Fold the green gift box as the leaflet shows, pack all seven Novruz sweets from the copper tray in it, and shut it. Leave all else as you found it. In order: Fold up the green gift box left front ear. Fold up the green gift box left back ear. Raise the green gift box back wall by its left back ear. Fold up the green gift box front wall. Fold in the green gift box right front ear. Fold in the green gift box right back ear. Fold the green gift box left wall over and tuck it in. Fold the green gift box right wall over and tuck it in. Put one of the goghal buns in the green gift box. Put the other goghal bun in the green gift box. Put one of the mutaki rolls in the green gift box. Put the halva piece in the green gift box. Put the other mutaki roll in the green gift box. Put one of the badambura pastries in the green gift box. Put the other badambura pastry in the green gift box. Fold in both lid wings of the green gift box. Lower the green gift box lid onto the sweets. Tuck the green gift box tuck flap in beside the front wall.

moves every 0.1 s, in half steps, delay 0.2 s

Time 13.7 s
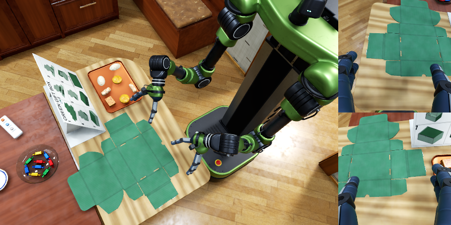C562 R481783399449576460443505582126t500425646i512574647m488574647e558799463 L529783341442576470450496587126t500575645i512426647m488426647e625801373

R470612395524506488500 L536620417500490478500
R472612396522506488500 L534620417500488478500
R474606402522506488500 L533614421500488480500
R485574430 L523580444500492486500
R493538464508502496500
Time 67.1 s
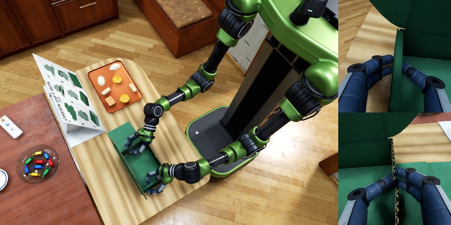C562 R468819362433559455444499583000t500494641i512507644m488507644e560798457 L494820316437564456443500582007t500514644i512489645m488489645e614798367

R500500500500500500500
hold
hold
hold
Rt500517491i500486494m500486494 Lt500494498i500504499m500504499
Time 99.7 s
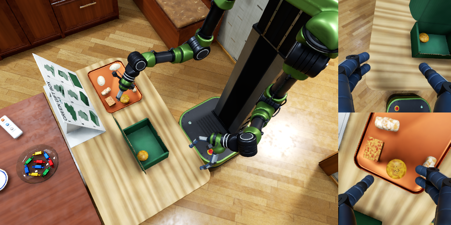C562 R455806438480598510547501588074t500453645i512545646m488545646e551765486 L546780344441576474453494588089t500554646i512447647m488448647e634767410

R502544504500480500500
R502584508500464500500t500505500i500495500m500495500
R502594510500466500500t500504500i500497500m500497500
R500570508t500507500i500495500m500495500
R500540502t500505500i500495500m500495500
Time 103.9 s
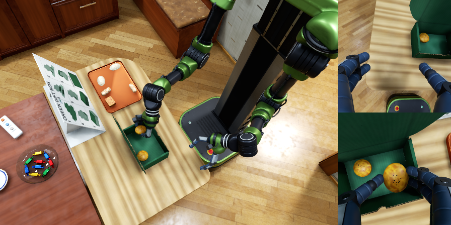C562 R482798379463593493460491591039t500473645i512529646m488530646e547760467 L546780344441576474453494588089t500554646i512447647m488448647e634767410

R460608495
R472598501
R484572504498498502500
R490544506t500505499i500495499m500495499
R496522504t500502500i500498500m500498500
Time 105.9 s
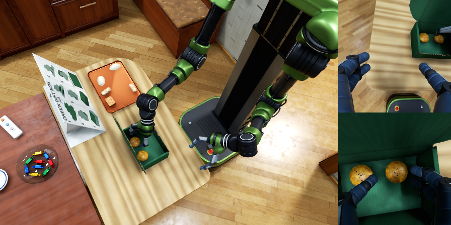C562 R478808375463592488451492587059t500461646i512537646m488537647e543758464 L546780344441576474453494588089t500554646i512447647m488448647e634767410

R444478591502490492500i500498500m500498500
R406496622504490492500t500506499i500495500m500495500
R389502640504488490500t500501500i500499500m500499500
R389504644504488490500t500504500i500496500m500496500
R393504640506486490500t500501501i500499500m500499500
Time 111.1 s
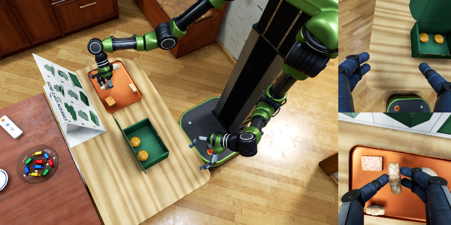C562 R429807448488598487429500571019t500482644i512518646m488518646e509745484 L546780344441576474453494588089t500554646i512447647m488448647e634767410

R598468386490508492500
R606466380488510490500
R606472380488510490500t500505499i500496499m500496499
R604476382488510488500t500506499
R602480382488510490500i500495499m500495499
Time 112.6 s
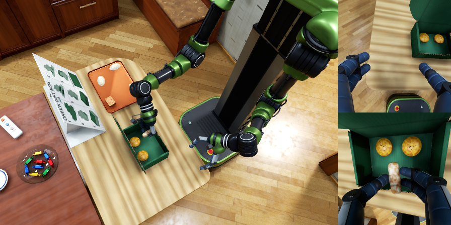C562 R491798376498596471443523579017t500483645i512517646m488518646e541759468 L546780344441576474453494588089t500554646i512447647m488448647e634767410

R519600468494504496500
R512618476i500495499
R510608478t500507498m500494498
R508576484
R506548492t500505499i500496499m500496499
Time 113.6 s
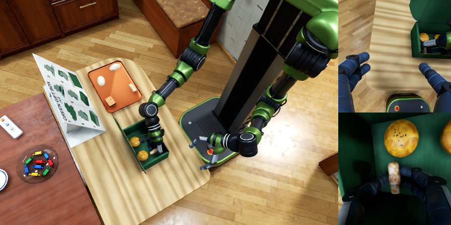C562 R499822363500595468446527580020t500481645i512518647m488518646e542757462 L546780344441576474453494588089t500554646i512447647m488448647e634767410

Rt500497499
Rm500506501
R500492504t500499500m500506501
R496462512m500507501
R492424520500500502500m500506501
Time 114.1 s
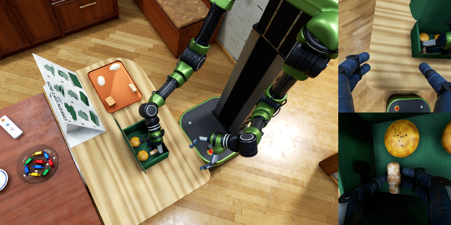C562 R499822363500595468446527580027t500477644i512522646m488520645e542757462 L546780344441576474453494588089t500554646i512447647m488448647e634767410

R492382522510502508500i500500501m500501501
R492362526520504514500t500496501i500503501m500501501
R481388536522504514500
R463434553518502510500t500494501i500505501m500503500
R433474577512500506500t500495500i500505500m500503500
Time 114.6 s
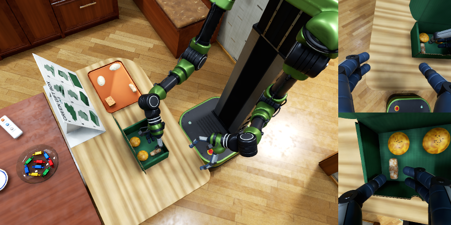C562 R497803367495596474445519582032t500476645i512524646m488526647e544759464 L546780344441576474453494588089t500554646i512447647m488448647e634767410

R408492600508498504500m500503500
R386498618506498504500t500495500i500505500m500505500
R376500626506498504500m500504500
R372502630t500494500i500506500m500506500
R376506628506498504500t500497500i500504500m500503500
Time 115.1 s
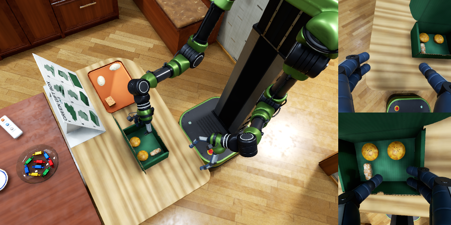C562 R481798386491598481445511583044t500469645i512530647m488530647e540759468 L546780344441576474453494588089t500554646i512447647m488448647e634767410

R384510624506498504500t500493500i500507500m500507500
R390514616508498504500t500497500i500504500m500504500
R394522614508498504500t500492500i500508500m500508500
R394530614508496506500t500497500i500504500m500504500
R394536612508496506500t500492500i500508500m500508500
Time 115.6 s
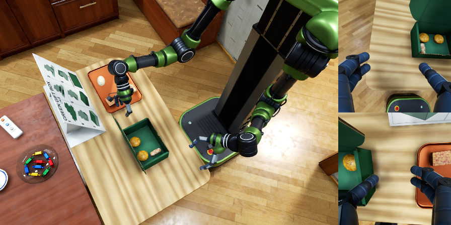C562 R455800412489598485443506582058t500462646i512537647m488537647e529756474 L546780344441576474453494588089t500554646i512447647m488448647e634767410

R400534604508496506500t500494500i500506500
R429524571
R465512539
hold
hold
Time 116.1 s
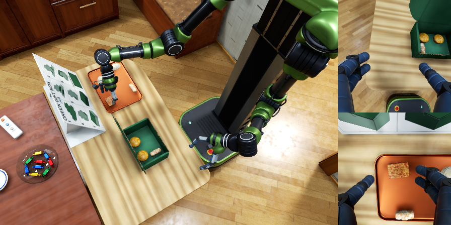C562 R435807432487598489441501581074t500453646i512545647m488545647e516749478 L546780344441576474453494588089t500554646i512447647m488448647e634767410

hold
hold
R502542502500498500500
R504582504500496500500t500504500i500496500m500496500
R504592504500496500500t500505500i500495500m500495500
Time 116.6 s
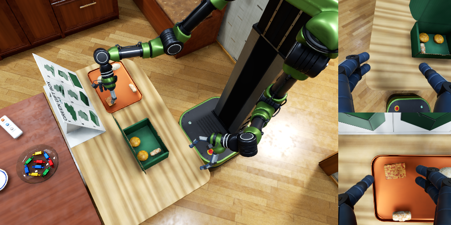C562 R435807433486598490441500581075t500453646i512546647m488545647e515749479 L546780344441576474453494588089t500554646i512447647m488448647e634767410

R502568504t500509500i500491500m500491500
R502538502t500502500i500498500m500499500
R504520502t500506500i500496500m500496500
Rt500501500i500499500m500499500
Rt500504500i500497500m500496500
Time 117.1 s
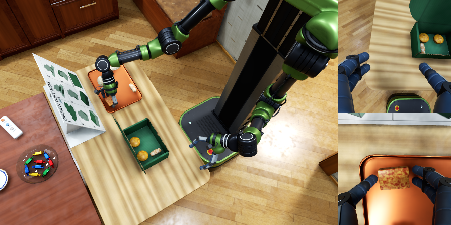C562 R435822434487599489439500580063t500460646i512539647m488539647e513747478 L546780344441576474453494588089t500554646i512447647m488448647e634767410

Rt500507499i500494499m500493499
Rt500506499
Rt500508498i500493499m500491499
Rt500507499i500493500m500493500
hold
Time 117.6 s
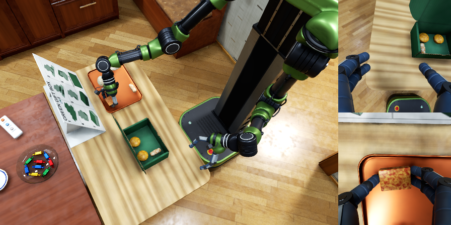C562 R435822434486598490439500579052t500466645i512535646m488536646e513747478 L546780344441576474453494588089t500554646i512447647m488448647e634767410

Rt500508499i500492499m500492499
Rm500492499
R502498500
R502488500
R504476500
R504458498
R508444496
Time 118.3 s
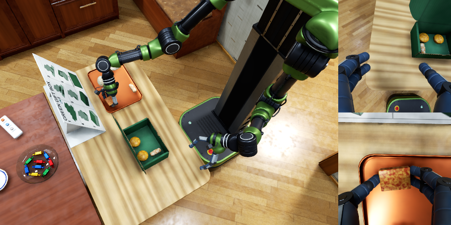C562 R435822434486598489439500579050t500467645i512534646m488534646e513747478 L546780344441576474453494588089t500554646i512447647m488448647e634767410

R510428492
R510420488
R508438490
R506466494
hold
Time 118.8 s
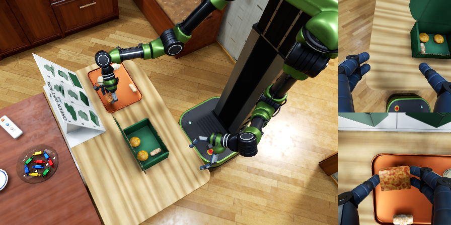C562 R436809432486598489439500580050t500467645i512534646m488534646e516749478 L546780344441576474453494588089t500554646i512447647m488448647e634767410

hold
hold
R537484467504502504500
R573470433506506506500
R604462406510508508500
R614462398510510508500
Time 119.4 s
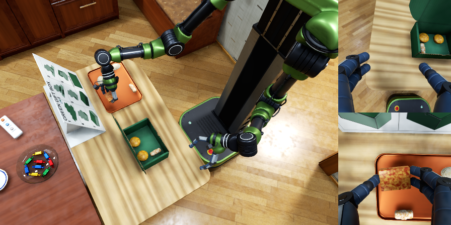C562 R438806431486598490440500580050t500467645i512534646m488534646e517750478 L546780344441576474453494588089t500554646i512447647m488448647e634767410

R618468396510510508500
R618476392510510506500
R622482388508508506500
R628486384506508504500
R634488382504506504500
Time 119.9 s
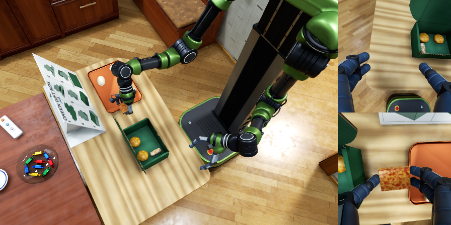C562 R460799410480598499445490583050t500467645i512534646m488534646e533757472 L546780344441576474453494588089t500554646i512447647m488448647e634767410

R630492386504504502500
R602498408502504502500
R569514439502504502500
R530558473502504502500
R502600498502502502500
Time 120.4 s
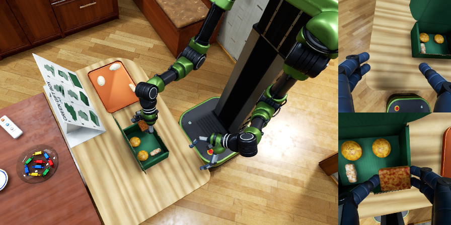C562 R486797385477597504449485585050t500467645i512533646m488534646e543758464 L546780344441576474453494588089t500554646i512447647m488448647e634767410

R488616514
R486606518
R490574514
R494546510t500506499i500494499m500495499
R498522506t500502500i500498500m500498500
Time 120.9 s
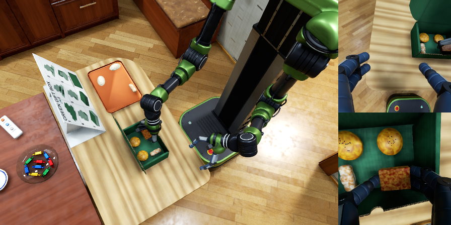C562 R488815383476597506451483585050t500467645i512533646m488534646e545759464 L546780344441576474453494588089t500554646i512447647m488448647e634767410

Rt500499500i500501500m500501500
Rt500498500i500502500m500502500
Rt500497500i500503500m500503500
hold
hold
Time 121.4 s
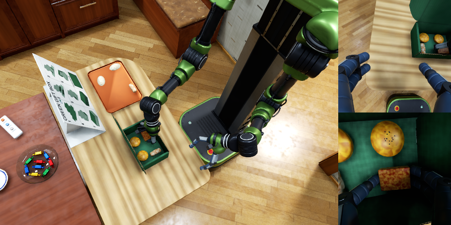C562 R487821384476597506451483586053t500465645i512535647m488535646e545759464 L546780344441576474453494588089t500554646i512447647m488448647e634767410

Rm500502500
R502492502
R506460498m500502500
R510420494498500500500m500502500
R514380490492498494500m500501500
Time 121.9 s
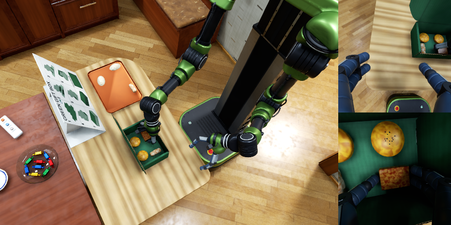C562 R487821384476597506451483586056t500463645i512537647m488537646e545759464 L546780344441576474453494588089t500554646i512447647m488448647e634767410

R514364494486496490500t500497500i500503500m500502500
R502396524486496490500
R487446562t500495500i500504500m500503500
R464486617494498496500i500503500m500503500
R445502655496498496500t500496500i500504500m500504500
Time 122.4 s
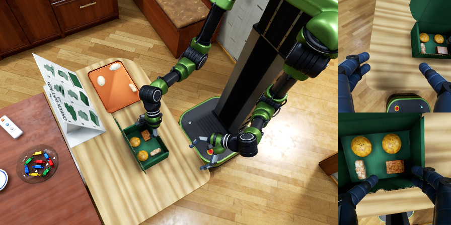C562 R489799384480598498449491585061t500461645i512539647m488539646e545759465 L546780344441576474453494588089t500554646i512447647m488448647e634767410

R439508671496496496500t500497500
R441510669t500496500i500504500m500504500
R445512661498496498500
R447514655498496498500t500497500i500504500m500503500
R449518651496496498500t500498500
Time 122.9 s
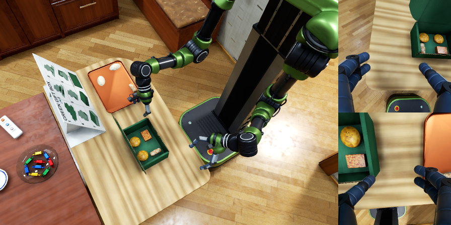C562 R478799416482598494447495585071t500455645i512543647m488544646e548764480 L546780344441576474453494588089t500554646i512447647m488448647e634767410

R449522651496496496500t500497500i500503500m500503500
R451528651498496496500
R455532641498496496500
R468524599i500501500
R485512552
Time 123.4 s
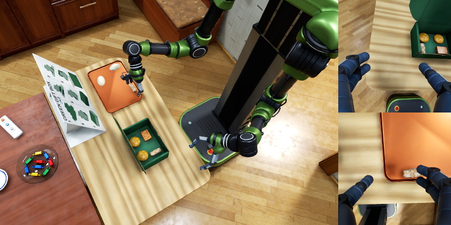C562 R467804447485598490444500583078t500452645i512547647m488547646e548765489 L546780344441576474453494588089t500554646i512447647m488448647e634767410

hold
R500500504
hold
hold
R500498500500528500500t500503500i500498500m500497500
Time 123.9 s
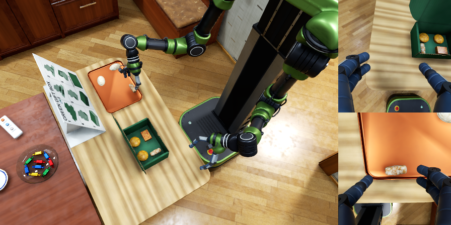C562 R464806457486598490443500582079t500451645i512548647m488547646e547764491 L546780344441576474453494588089t500554646i512447647m488448647e634767410

R500498500500556500500t500507500i500495500m500495500
R500498500500578500500t500502500i500499500m500498500
R502500498500586502500t500505500i500496500m500496500
R502500498500588502500t500502500i500497500
R500500496498588502500t500503500i500498500
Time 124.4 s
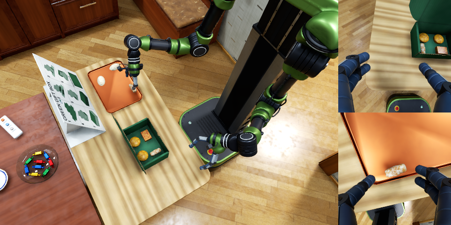C562 R464806457484599495472500596072t500456645i512545647m488544646e551765492 L546780344441576474453494588089t500554646i512447647m488448647e634767410

R500500498498588502500t500507500i500495500m500495500
R500500498498588502500t500505500i500495500m500495500
R500498498500588502500i500495500m500495500
R500498496500586502500t500502500i500499500m500499500
R498498496500586502500t500506500i500496500m500496500
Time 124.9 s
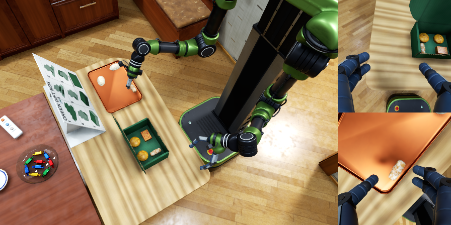C562 R464807457484599506535500594060t500462645i512539647m488539646e560767492 L546780344441576474453494588089t500554646i512447647m488448647e634767410

R498500496498582502500t500501500i500499500m500500501
R498498496498560502500t500503500i500496500m500497500
R500498498t500499500m500498500
Rt500503500
Rt500499500
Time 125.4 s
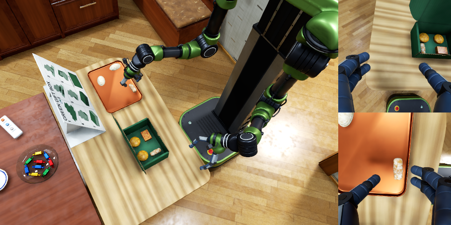C562 R463807456489599513579501561054t500465645i512536647m488536647e562767492 L546780344441576474453494588089t500554646i512447647m488448647e634767410

hold
hold
R502540502500504500500
R500574502500506500500
R502582504
R500560504t500504500i500496500m500496500
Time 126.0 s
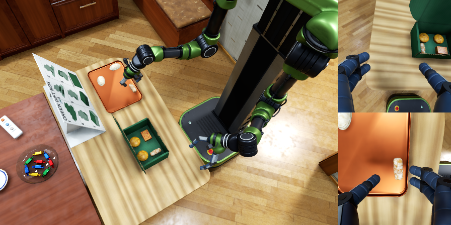C562 R463808456489598514581501558053t500465645i512535647m488535646e562767492 L546780344441576474453494588089t500554646i512447647m488448647e634767410

R498532500t500505500i500495500m500495500
R496514496500500500500t500509500i500491500m500491500
R494504494t500512500i500488500m500488500
R492500494t500502500i500498500m500498500
R494508496t500506499i500495499m500495499
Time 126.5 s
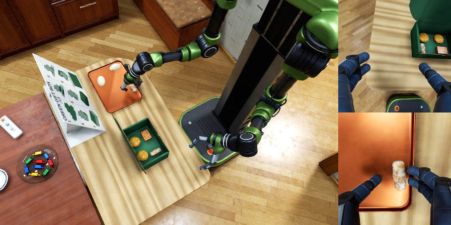C562 R463820456490598514582500557044t500469645i512530647m488530647e562767492 L546780344441576474453494588089t500554646i512447647m488448647e634767410

R498516496t500501500i500499500m500499500
Rt500504499i500496499m500496499
R502508500t500502500i500498500m500498500
Rt500501500m500499500
Rt500504499i500497499m500497499
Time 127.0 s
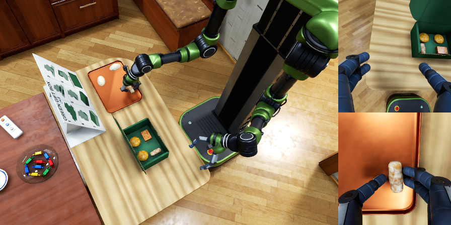C562 R461822455490598514582500557029t500477645i512523646m488523646e561767491 L546780344441576474453494588089t500554646i512447647m488448647e634767410

Rt500503501i500496501m500497501
Rt500503501m500497501
Rt500498501i500501501m500502501
Rt500502499i500499499m500499500
Rt500505498i500496498m500497499
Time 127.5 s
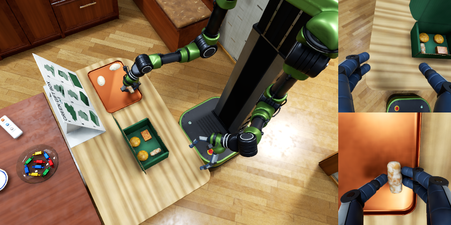C562 R462822455490598514582500557024t500480646i512520647m488521646e561767491 L546780344441576474453494588089t500554646i512447647m488448647e634767410

Rt500508497i500494498m500495499
Ri500495498m500495498
R500498500t500507498i500493498m500493498
R500488500
R500474500
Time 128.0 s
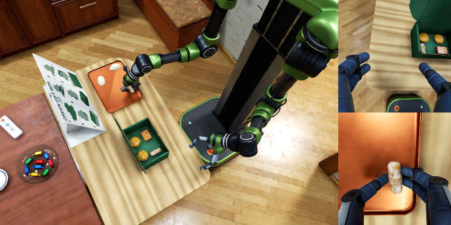C562 R462822455490599514582500557020t500482644i512519646m488520646e561767491 L546780344441576474453494588089t500554646i512447647m488448647e634767410

R502458498
R504446496
R504432490
R504424486
R504440488
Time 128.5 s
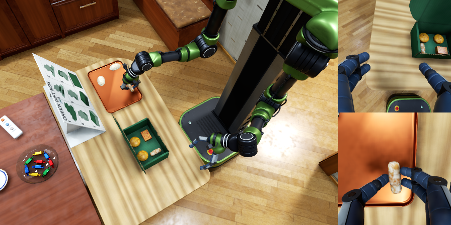C562 R462816454490598514582500557018t500483644i512518646m488518646e561767491 L546780344441576474453494588089t500554646i512447647m488448647e634767410

hold
hold
hold
hold
hold
